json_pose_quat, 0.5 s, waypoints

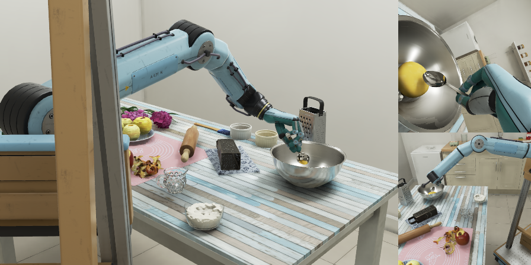R 698 -667 135, -47 -23 -85, -8 -95 30, 0, tips 19 46 123, 22 56 126, 4 34 90, -10 38 107, -18 34 62. Camera -662 -338 646, 95 -2 -32, -2 -100 0
{"arm": {"position": [0.698, -0.667, 0.135], "rotation": [0.137, 0.960, -0.074, -0.232], "gripper": 0.000, "thumb": [0.019, 0.046, 0.123], "index": [0.022, 0.056, 0.126], "middle": [0.004, 0.034, 0.090], "ring": [-0.010, 0.038, 0.107], "little": [-0.018, 0.034, 0.062]}}

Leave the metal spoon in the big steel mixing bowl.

{"arm": {"position": [0.701, -0.669, 0.121], "rotation": [0.047, 0.970, -0.217, -0.095], "thumb": [0.020, 0.059, 0.117], "index": [0.020, 0.047, 0.123], "middle": [0.004, 0.037, 0.095], "ring": [-0.010, 0.035, 0.103], "little": [-0.018, 0.033, 0.063]}}
